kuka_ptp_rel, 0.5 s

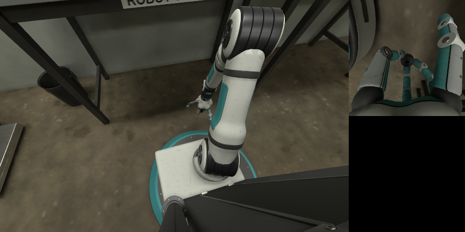R joints 21 29 130 1 21 29, 421 -135 220, 0 1 -100, 62 -78 0, 26, tips 0 -19 146, 93 -30 143, 13 18 146, -13 18 146, -100 -32 140. Torso joints 79. Base. Head -15 61. Camera 5 169 1007, 47 -13 -87, -26 -97 0

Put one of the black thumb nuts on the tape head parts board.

PTP_REL {A1 15.90, A2 -8.47, A3 3.62, A4 0.55, A5 4.97, A6 -35.33}
GRIP(11.5)
SET_index({index_x -3.8, index_y 1.2, index_z 1.8})
